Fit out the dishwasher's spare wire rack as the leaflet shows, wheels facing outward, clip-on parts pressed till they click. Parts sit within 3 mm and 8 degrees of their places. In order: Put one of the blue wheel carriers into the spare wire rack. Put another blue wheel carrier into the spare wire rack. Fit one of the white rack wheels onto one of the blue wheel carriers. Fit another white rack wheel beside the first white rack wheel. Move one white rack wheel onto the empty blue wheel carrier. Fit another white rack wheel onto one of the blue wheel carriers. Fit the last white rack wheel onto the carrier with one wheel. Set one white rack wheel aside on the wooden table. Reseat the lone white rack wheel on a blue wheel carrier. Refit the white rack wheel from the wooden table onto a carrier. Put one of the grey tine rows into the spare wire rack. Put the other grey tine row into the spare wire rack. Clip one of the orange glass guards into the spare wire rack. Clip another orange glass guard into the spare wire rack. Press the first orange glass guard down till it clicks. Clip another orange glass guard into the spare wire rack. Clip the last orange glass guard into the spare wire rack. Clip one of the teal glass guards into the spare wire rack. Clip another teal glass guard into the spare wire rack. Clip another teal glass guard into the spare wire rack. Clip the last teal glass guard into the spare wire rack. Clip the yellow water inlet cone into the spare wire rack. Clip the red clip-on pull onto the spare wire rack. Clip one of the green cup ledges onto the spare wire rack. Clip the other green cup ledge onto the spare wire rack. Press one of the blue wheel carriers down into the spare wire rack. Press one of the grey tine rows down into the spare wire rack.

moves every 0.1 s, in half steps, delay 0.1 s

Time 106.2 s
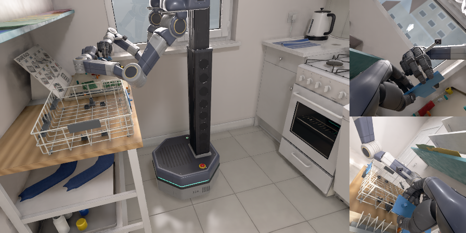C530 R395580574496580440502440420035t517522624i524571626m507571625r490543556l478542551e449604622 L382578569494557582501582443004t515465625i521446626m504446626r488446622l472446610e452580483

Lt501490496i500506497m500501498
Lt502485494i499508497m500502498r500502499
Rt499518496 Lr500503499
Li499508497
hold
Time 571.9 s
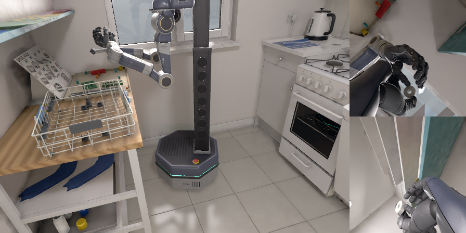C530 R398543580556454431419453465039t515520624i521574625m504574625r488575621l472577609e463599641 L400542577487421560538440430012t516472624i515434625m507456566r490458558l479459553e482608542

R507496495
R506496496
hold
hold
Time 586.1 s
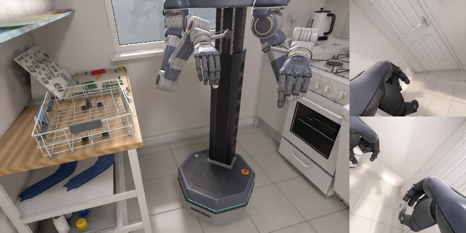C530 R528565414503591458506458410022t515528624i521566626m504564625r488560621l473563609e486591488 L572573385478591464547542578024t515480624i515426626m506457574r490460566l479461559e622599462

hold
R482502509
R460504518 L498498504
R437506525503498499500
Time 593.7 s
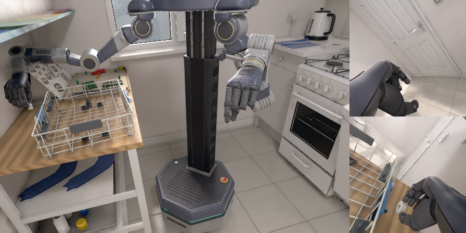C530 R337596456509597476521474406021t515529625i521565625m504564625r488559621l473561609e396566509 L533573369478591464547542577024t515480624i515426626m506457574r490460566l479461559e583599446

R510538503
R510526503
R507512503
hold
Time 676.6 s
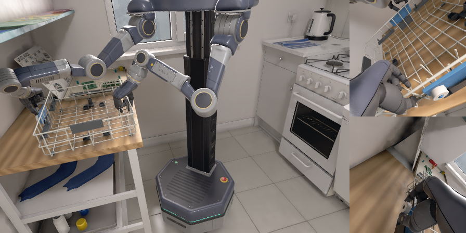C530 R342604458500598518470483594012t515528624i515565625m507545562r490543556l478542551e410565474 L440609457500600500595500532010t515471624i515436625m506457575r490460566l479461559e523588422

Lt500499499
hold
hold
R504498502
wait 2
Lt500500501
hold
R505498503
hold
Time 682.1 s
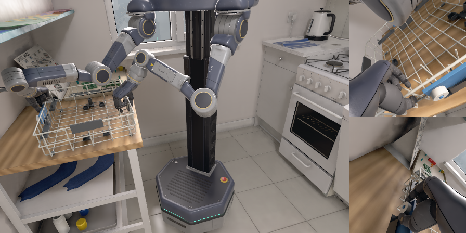C530 R347604460500598518470483594012t516527624i515564625m507545562r490543556l478542551e414572476 L440609457500600500595500532010t515471624i515436625m506457575r490460566l479461559e523588422

R512498503 L501498498
L498496499
R512498503
Lt501496500
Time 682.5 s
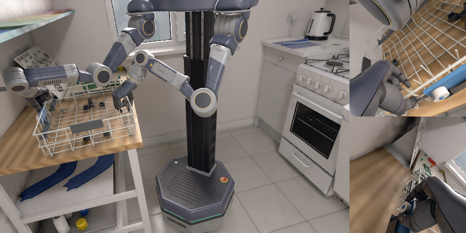C530 R347604460499598518470483594012t516527624i516564625m507545562r490543556l478542551e415573475 L440609457500600500595500532012t515473624i515436625m506457575r490460566l479461559e523588422

Lt501495500
hold
Lt501493499
L501498498
Lt501492498
R512500503e508500493 Lt501492499
R513498504t497512497e511502492 L498498499
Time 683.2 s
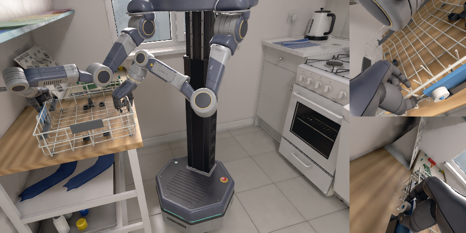C530 R347604460499598518470483594012t517527624i516564625m507545562r490543556l478542551e415573475 L440609457500600500595500532011t515472624i515436625m506457575r490460566l479461559e523588422

R515498505e509504495 Lt501493499
R517500506e508504497 L497498496
Re506502496
Rt499513497 Lt501491498
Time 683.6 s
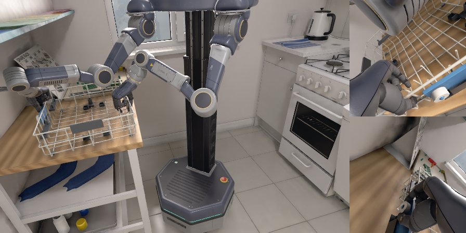C530 R348604460499598518469483594012t518527624i516564625m506545562r490543556l478542551e417574474 L440609457500600500595500532011t515473625i515436625m506457575r490460566l479461559e523588422

hold
hold
R512500503 L499496497t500491499
R508500502 L501496498
R504498502 L503496499
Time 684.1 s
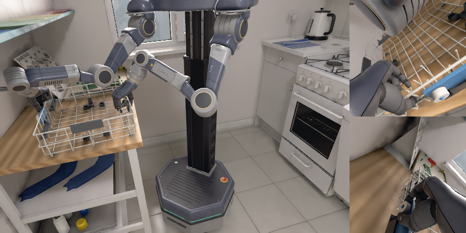C530 R348604460499598518469482594012t518527624i516564625m506545562r490543556l478542551e417574474 L440609457499600500595501532010t515471624i515436625m506457575r490460566l479461559e524588422

R502498501 L503498499
R500498500 L503498499
R496498498 L502496501
R496498498 Lt500496499
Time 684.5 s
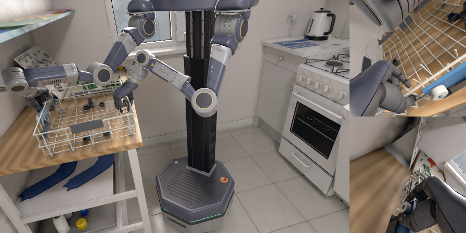C530 R347604460500598518470482594012t517527624i516564625m507545562r490543556l478542551e416572474 L440609458499600500595501532007t515468624i515436625m506457575r490460566l479461559e524589422

R496498498
R496500498 Lt500498499
Lt500499499
R500498500
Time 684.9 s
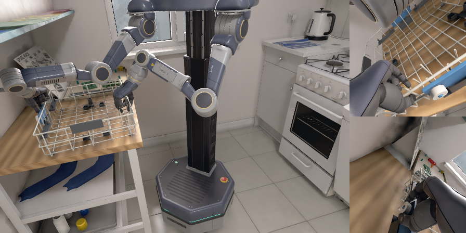C530 R346604460500598518470482594012t516527624i515564625m507545562r490543556l478542551e415570473 L441609458500600500595500532006t515467624i515436625m506457575r490460566l479461559e524588422

Lt501500500
hold
Lt500500501
hold
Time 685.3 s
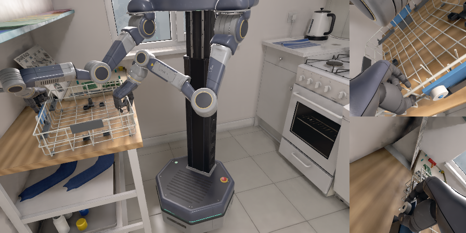C530 R345604459500598518470482594012t516527624i515564625m507545562r490543556l478542551e415569473 L440609458500600500595500532008t515469624i515436625m506457575r490460566l479461559e524588422

Rt502513497 Lt500499500
Rt503517495i503484495m500500501 Lt500499499
R507498503t504530489i505472488m500500502r500500501l500500501
R511496505t505541481i508462480 Lt500499500
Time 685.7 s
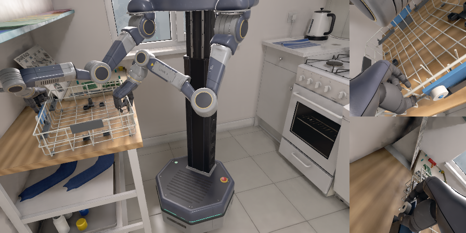C530 R345604459500598518470482594012t517527624i515564625m507545562r490543556l478542551e415570473 L440609458500600500595500532009t515470624i515436625m506457575r490460566l479461559e523588422

R512496503t504540481i507462479
R510496503t504540480i507461478m500500499r500500499l500500499
Ri508462479
R505496503t501530487i506470486
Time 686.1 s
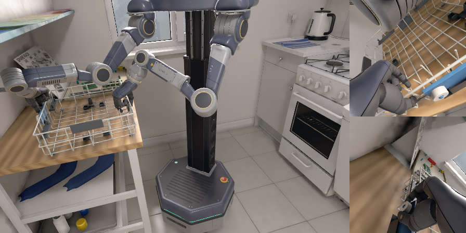C530 R347604460500598518470483594009t519529624i515563625m507545564r490543557l478542552e416572473 L440609458500600500595500532010t515471625i515436625m506457575r490460566l479461559e523588422

Rt500511497i502489497m500500501r500500501l500500501
R504496502t499499500i500501500
Rt500498500i500502500
Rt500498500i500503500
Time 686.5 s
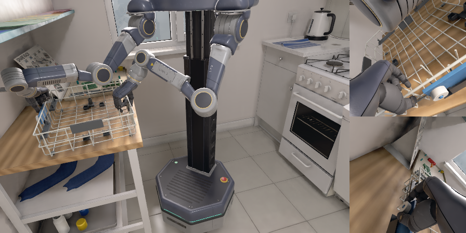C530 R347604460500598518470482594013t519527624i515565625m507545564r490543557l478542552e416572473 L440609458500600500595500532010t515471625i515436625m506457575r490460566l479461559e523588422

Rt500497500i500503500
Rt498496500i500505500m500500502r500498503l501498503
Rt497497500i500505500m500499507r500498504l500499503
Rt497498500i500503500m500498508r500499503l501498505 Lt500498499
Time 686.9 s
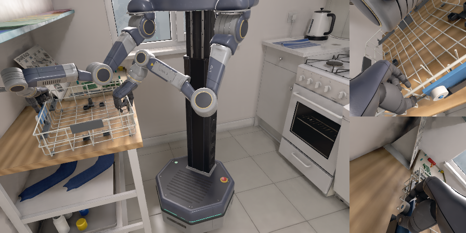C530 R347604460500598518470482594019t518523624i515570625m507545565r490541559l478540554e416572473 L440609458500600500595500532010t515471625i515436625m506457575r490460566l479461559e523588422

Rm500499507r500498503l501499504
Rr500498503l501499503
R502498501t499500500r500499503
R500498500l500500502
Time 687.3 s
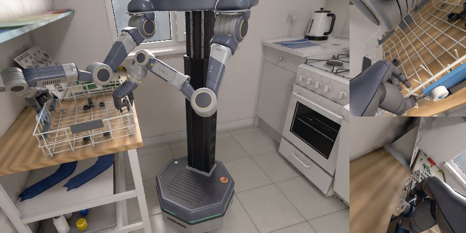C530 R347604460500598518470482594020t516522624i515572625m507543573r490539563l479539558e416571473 L440609458500600500595500532009t515470624i515436625m506457575r490460566l479461559e523588422

R496498498t499500500l500500501 Lt500499500
R493498497r500501501
R491498496r500501501
R490496497t500504500i500496500r500501501
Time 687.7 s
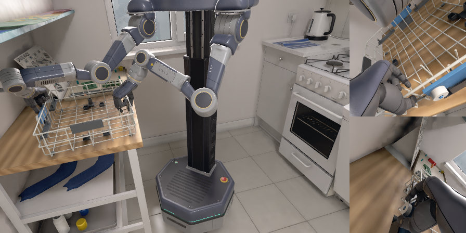C530 R345604459500598518470482594020t515522624i515572625m507543574r490540565l479539559e415570473 L440609458500600500595500532009t515470624i515436625m506457575r490460566l479461559e523588422

R489492508t500505500r500500501 Lt500499500
R490488520i500495500
R493490528t500504500i500495500
R495494529t501509498i501491498r500500499
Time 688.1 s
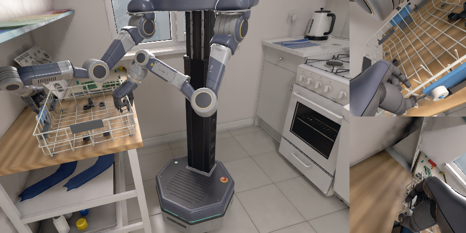C530 R343603461500598518470483594013t515527624i516567625m507543574r490540566l479539559e413568473 L440609458500600500595500532010t515471624i515436625m506457575r490460566l479461559e523588422

R498496519t500502500i500498500r499500500
Rt500509497i501490497r500500499l500500499
Rt501519493i503480492m500500497r500500497l501500498 Lt500499500
Rt500502499i500497499m499500500r500501500l501500500
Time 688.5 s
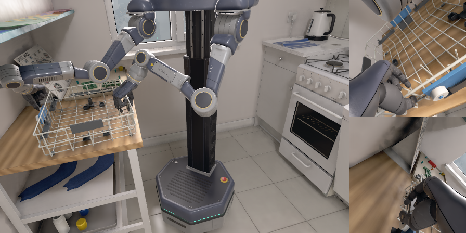C530 R342603464500598518470483594000t516535622i516558623m507543574r490540565l478539559e413570475 L440609458500600500595500532010t515471624i515436625m506457575r490460566l479461559e523588422

Rt499490503i498511503m500500501r500500502l500500501
Ri498512504m500500502r500500502
Rt499497502i499503502
Rt500504501
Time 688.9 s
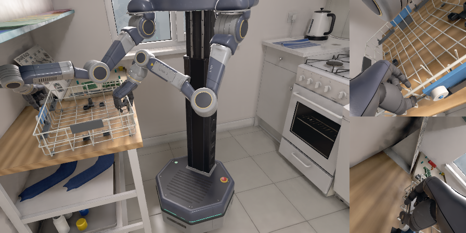C530 R342603464500598518470482594007t515531624i515563625m506543574r490540566l479539559e413570475 L440609458500600500595500532010t515471624i515436625m506457575r490460566l479461559e523588422

Ri500496500 Lt500498500
Rt500505500i500496500
Rt500505500i500496500
Rt500505500i501496500
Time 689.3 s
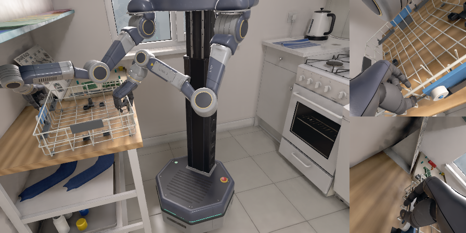C530 R342603464500598518470482594000t515536624i516558625m506543574r490540566l478539559e413570475 L440609458500600500595500532010t515471625i515436625m506457575r490460566l479461559e523588422

Rt500504500i501496500
Rt500505500i501496500
Ri500496500
Rt500504499i500497499
